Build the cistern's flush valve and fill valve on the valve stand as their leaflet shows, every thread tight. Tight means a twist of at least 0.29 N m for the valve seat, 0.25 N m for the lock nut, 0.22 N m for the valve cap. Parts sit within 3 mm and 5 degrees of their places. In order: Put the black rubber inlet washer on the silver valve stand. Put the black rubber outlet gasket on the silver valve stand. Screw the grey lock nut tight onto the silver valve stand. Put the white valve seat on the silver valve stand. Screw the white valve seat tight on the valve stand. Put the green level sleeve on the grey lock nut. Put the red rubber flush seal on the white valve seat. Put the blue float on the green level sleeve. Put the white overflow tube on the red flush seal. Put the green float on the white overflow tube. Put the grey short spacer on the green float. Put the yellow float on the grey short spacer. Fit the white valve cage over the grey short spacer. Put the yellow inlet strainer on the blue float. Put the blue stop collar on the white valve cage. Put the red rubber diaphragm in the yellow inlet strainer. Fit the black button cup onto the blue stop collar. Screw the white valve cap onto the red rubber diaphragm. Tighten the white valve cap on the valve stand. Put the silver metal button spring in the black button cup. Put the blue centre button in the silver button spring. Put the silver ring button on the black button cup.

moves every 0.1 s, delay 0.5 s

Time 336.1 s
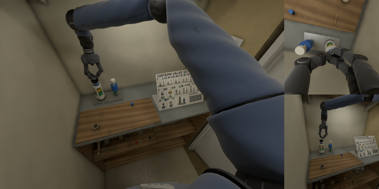C544 R415615414490599498408490462000t500487676i515512678m485504677e522509369

R500500498
hold
hold
hold
hold
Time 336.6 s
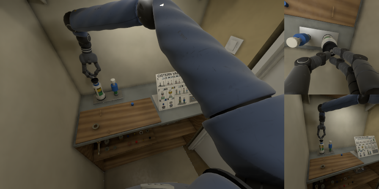C544 R410619420490599497407489464000t500486677i515512678m485504677e514514368

R500500498502500499500
R501501498505500498500
R500502498
R499502499
R499503500
R500504500
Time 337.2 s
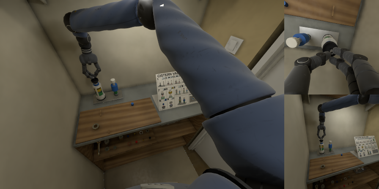C544 R410619420490599498407490465000t500486677i515512678m485504677e514514368

R500504499
R500503498
hold
hold
R499499499
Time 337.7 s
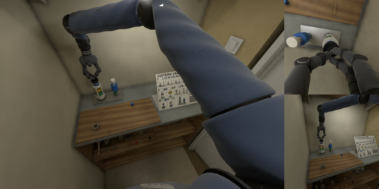C544 R410621420492600502407493464000t500486677i515512678m485504677e513514368

hold
Ri500498499
Rt500501500i500499500
Rt500499500i500501500m500501500
Rt500498500i500502500m500503500
Rt500496500i500503500m500504500
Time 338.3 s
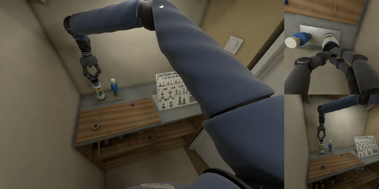C544 R410622420492600502407493464000t500486677i515512678m485504677e514515368

Rt500495500i500504500m500505500
Rm500510501
Rt500498500i500501500
hold
Rm500503500
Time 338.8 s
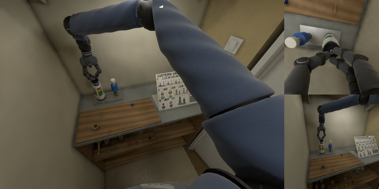C544 R410622420492600502407493464002t500485677i515514678m485505677e513515368

R500498499
R500493499t500498500
R499489499
R499491498t500501500
hold
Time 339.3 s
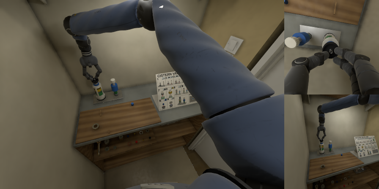C544 R410622420492600502407493464012t500482677i515517678m485515678e513515368

hold
hold
R503494498501498500500t500496500i500505500m500505500
R509490496501497500500t500490500i500511500m500511500e507491500
R518492493501496500500
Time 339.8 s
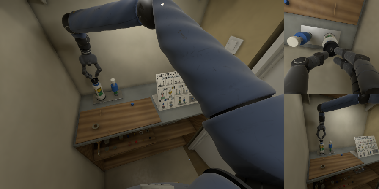C544 R410620420492600502407493464013t500481677i515516678m485516678e513514368

R527499490501494500500t500494500
R536507488500493499500
R542510486500493499500
R545514485500493499500e545500509
R546516483499492499500e545502508
R545517484499492499500e542505507
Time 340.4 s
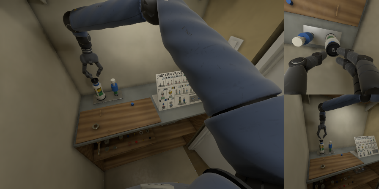C544 R414617419492600503408494460029t500474677i515525678m485525678e519510368

R543519485500493499500e540507506
R542522486500493499500e538508505
R542525487499492499500e536510504
R540528488499492499500e534512504
R539530488500493499500e532516504
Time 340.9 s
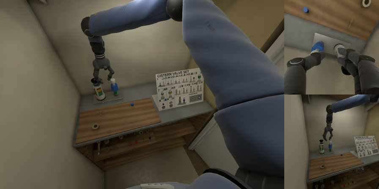C544 R436624412492600503414495448033t500472677i515527678m485527678e542508373

R538531487500493499500e531515503
R537532486500493500500e530516502
R534534487500492500500
R528535490501492499500
R520535493501494499500
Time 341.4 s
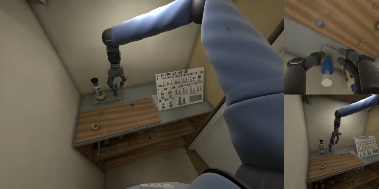C544 R458637406493600502423496437033t500472677i515527678m485527678e563512375

R510531495500495500500
R505524496500496500500e500514503
R501514498e496508502
R498505499500499500500e497504501
Re499505501
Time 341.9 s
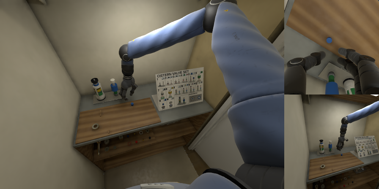C544 R477655400493600502432497427033t500472677i515527678m485527678e577520376

hold
hold
R501506498
R501512498501500499500
R501515498
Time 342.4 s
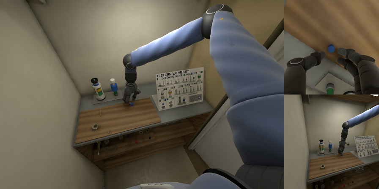C544 R480666398493600502437497423033t500472677i515527678m485527678e578526377

R499512499
R499507499
hold
hold
hold
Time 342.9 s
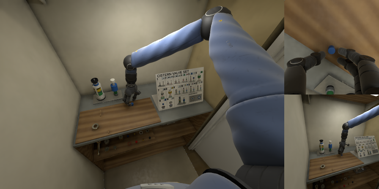C544 R480669398494600502437497423033t500472677i515527678m485527678e578528378

Rt500504500i500496500m500496500
Rt500512500i500488500m500488500
Rt500512500i500488500m500488500
Rt500502500i500498500m500499500
Rt500503498i500497498m500499499
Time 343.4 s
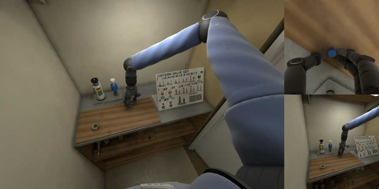C544 R481673398494600502437498423033t500472677i515527678m485527678e577530378

Rt500506497i500494497m500497498
Rt500508497m500494498
Ri500493498
R499497499t500507498i500492498
R496489500500501500500
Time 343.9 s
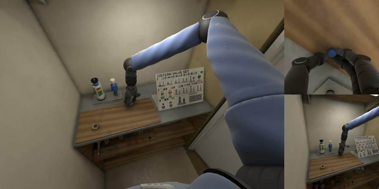C544 R480673398494600502437498423017t500480677i515520679m485518678e577530378

R492479501500502500500i500490497m500499500
R485471504500504500500m500498500e492485498
R477467507500506500500e485485499
R471463509499507500500e481485499
R469462510499508500500e478486499
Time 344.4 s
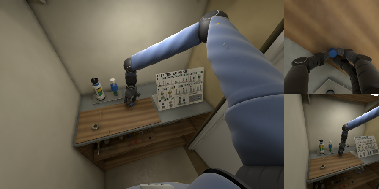C544 R480672398494600502437498423011t500483676i515520678m485513676e577530378

R467461511499508501500e476485498
R466461512500508501500
R464462511500508500500
R463463511500509500500
R462465510499509500500
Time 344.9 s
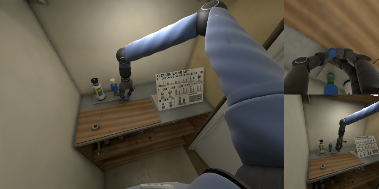C544 R470657402494600502429497429010t500483676i515520679m485512676e572523378

R462467510499508500500e465490495
R459470510500508501500t500506498i500489496e461490494
R457474509500508500500
R455477509500509500500
R454478510500509501500
